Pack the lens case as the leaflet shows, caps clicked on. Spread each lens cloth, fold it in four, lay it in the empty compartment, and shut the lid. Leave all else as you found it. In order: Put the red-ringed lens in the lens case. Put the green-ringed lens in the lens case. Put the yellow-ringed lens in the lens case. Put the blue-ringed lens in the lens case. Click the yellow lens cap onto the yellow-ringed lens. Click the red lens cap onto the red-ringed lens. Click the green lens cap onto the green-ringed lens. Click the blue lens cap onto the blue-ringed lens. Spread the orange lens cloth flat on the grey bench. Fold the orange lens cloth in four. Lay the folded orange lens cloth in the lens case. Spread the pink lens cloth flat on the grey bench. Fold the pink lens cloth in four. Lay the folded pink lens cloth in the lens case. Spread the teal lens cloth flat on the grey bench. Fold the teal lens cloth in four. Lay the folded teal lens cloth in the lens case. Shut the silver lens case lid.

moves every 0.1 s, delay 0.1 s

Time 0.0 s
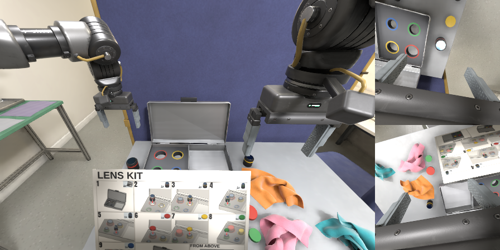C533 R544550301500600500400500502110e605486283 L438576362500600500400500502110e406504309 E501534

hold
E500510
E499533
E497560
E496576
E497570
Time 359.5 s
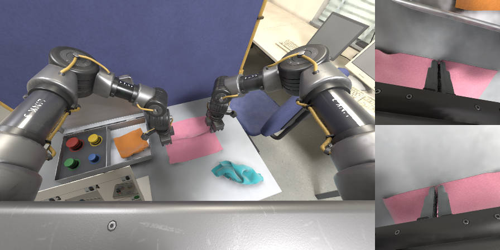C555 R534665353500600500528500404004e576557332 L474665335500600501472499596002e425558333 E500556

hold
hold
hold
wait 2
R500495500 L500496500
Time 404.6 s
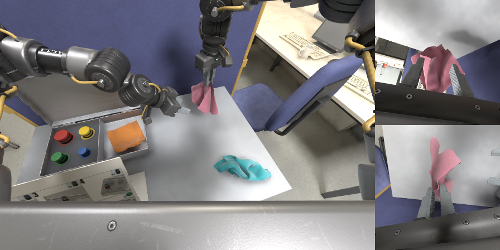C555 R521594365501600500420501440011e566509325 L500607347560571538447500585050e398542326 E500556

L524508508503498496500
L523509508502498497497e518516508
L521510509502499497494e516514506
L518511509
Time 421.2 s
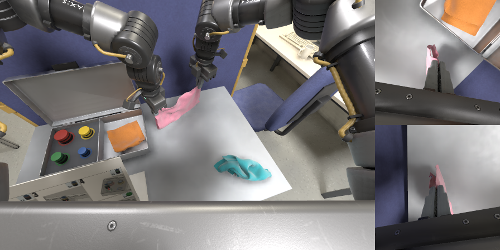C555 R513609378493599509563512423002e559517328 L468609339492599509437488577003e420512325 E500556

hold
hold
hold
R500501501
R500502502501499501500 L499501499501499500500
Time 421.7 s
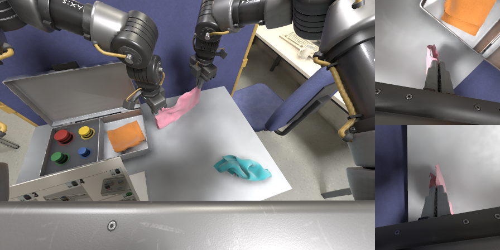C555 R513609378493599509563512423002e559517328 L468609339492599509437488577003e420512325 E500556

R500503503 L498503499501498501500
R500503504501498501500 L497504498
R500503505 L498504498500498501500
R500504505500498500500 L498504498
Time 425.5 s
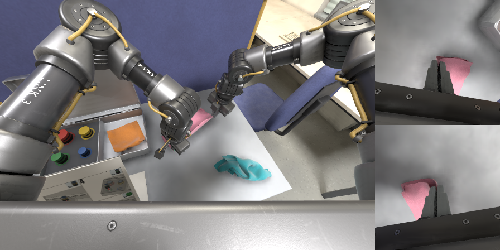C555 R534639358489599512565517426002e587534329 L486639315488598513435483574003e452536331 E500556

R511515488 L511515488499500499500
R509512490499500499500 L508512491
R505508493 L505508494
R502503497 L502504497
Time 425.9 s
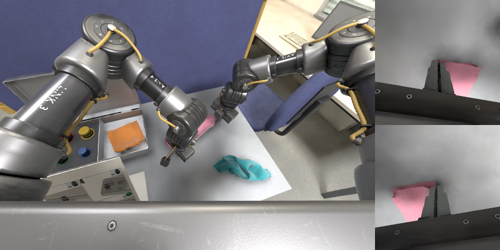C555 R538645354489599512565516426002e592539329 L490645311489599512435483574003e457541331 E500556

hold
hold
hold
hold
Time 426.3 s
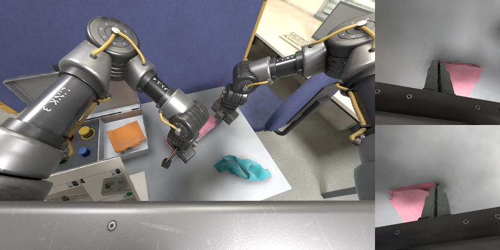C555 R538645353490599512565515426002e592540329 L491645311489599513435483574003e458542331 E500556

R501501499499499499500 L501503498498500498500
R502502498497500497515 L503504497496500497514
R503502496496500496510 L504504495495500496509
R504502495496500496522e498503501 L505504495496500496516
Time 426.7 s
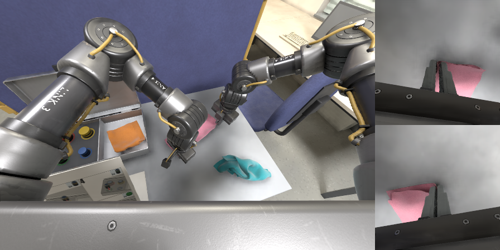C555 R539646352492599509565512425005e591540329 L491646310491599510434487574015e457543331 E500556

R506501493496500497500 L506501493496500496500
R507500492496500497516 L507500492496500496518
R508500491496500496500 L508499492496500496500
R507500492496500496500 L507500492496500496500
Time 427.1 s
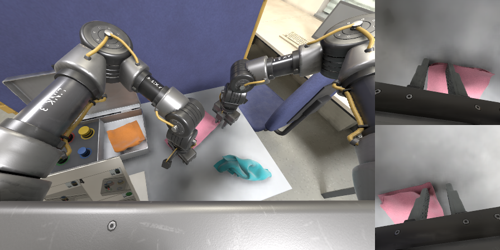C555 R541646350496600504566506425032e590540329 L494646307496600504434494575033e454544332 E500556

R505500493497500497500 L506500493497500497500
R504500495498500498500 L505501495498500498500
R504500495 L504500496
R504500496 L503500496
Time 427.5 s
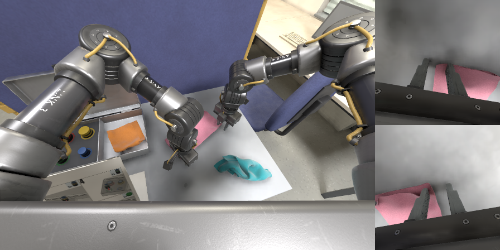C555 R543646347500600500566500425032e590540329 L496646305500600501434499575033e452546332 E500556

L502500497
R501500499
hold
hold
R500492500 L500492500
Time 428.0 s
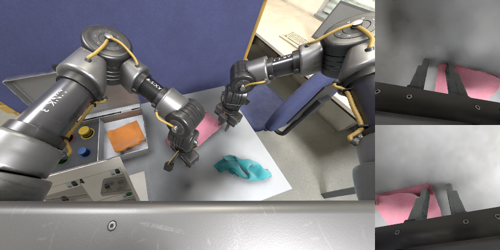C555 R544646346500600500566500425032e590540329 L497646304500600501434499575033e453546332 E500556

R500484500500501500504 L500484502
R499479500500504501500 L501479507500503499500
R499482500499509502500 L502481512499507498505
R498488501499514502500 L502486519499510497500e485485501
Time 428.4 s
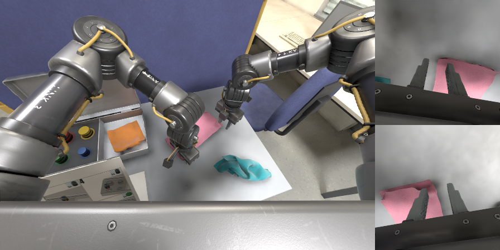C555 R544639346499600500562501421036e592536328 L497640306501600500437500577034e451541332 E500556

R498494502499517503500 L503492523499512496503
R498498501499519503500 L503496526500514496500
R498499501499520503504 L503497526500514496500
R497498501500519503500 L503496526500514496500
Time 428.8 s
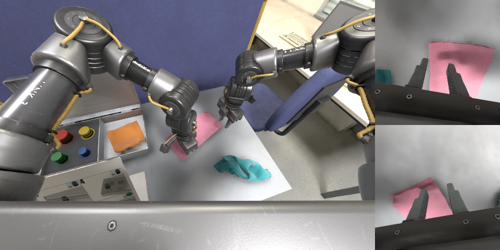C555 R543638347496600499544501410036e595536327 L498638314505600499449503586037e446538332 E500556

R497498501500519504503 L503496526500514496500
R497498501499519504500e509501497 L503496526500514496500
R498499502499520504500 L502497526500514496504
R499498502499520503500 L503497526499514495500
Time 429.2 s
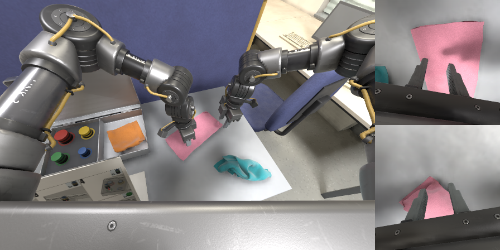C555 R542637347490600501516502401039e598538326 L500636326511599497469506595039e439537333 E500556

R498498501499519503500 L503497526500514495503e491496500
R497498502500519503505 L503496525500513496500
R498499502500519503503 L503496526500513496500
R499499501500519504500 L505498526500514496500
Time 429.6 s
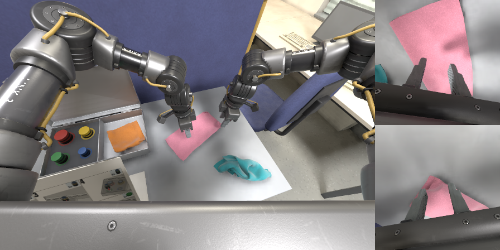C555 R541637348487599503489502401044e601540325 L501635336516599494487508599042e437536333 E500556

R498500502499519504500 L509500527500515495500
R497501502499519504500 L515502528500516495500
R497501503499519503500 L520503530499517495503
R498501503500520503500 L523504531500518495500
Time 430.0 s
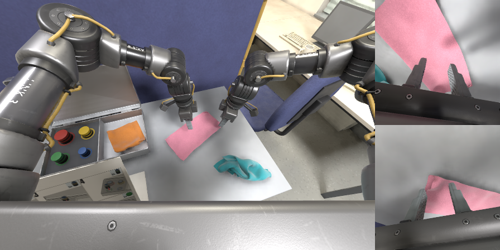C555 R541637349483598506464500407042e604542324 L506635347520597489509509599042e441538333 E500556

R498502503500520503500 L525504531500519494500
R498503502499519504505e505505498 L525505530500518494500
R497502502499519504503 L525505530500518495500
R498502503499519503500 L525505530500518495500
